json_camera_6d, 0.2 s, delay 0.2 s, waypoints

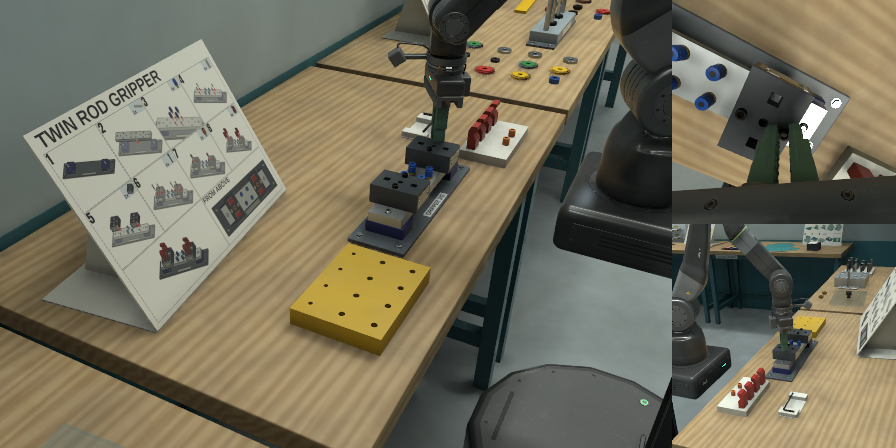R 187 -165 1242, -2 85 53, -9 -53 84, 8. Base. Camera 616, 1 -85 -53
{"arm": {"position": [0.187, -0.165, 1.242], "rotation": [-0.996, 0.029, -0.086, -0.088, -0.531, 0.843], "gripper": 0.008}, "base": [0.000, 0.000, 0.000]}

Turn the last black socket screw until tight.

{"arm": {"position": [0.188, -0.166, 1.243], "rotation": [-0.649, -0.414, 0.639, 0.761, -0.339, 0.553], "gripper": 0.000}, "base": [0.000, 0.001, 0.000]}
